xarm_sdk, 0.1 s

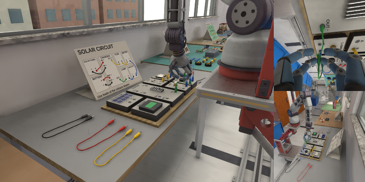R 482 -229 115, -7 -39 -92, 99 -11 -3, 22, tips 18 -20 130, 18 18 128, -18 10 144, -18 -13 145. Base. Camera 128 772 451, 51 -78 -37, -84 -54 -1
arm.set_servo_cartesian([481.8, -229.5, 115.1, -178.1, 23.4, 84.6])
arm.set_gripper_position(149)
arm.move_thumb(18.4, -19.8, 130.5)
arm.move_index(18.4, 18.3, 128.1)
arm.move_middle(-18.4, 9.8, 144.0)
arm.move_ring(-18.4, -13.4, 145.2)
base.move(0.0, 0.0, 0.0)

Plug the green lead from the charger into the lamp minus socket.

arm.set_servo_cartesian([481.8, -229.5, 123.1, -178.1, 23.4, 84.6])
arm.move_thumb(18.4, -20.5, 130.3)
arm.move_index(18.4, 17.4, 127.9)
arm.move_middle(-18.4, 1.4, 140.5)
arm.move_ring(-19.4, -5.2, 142.1)
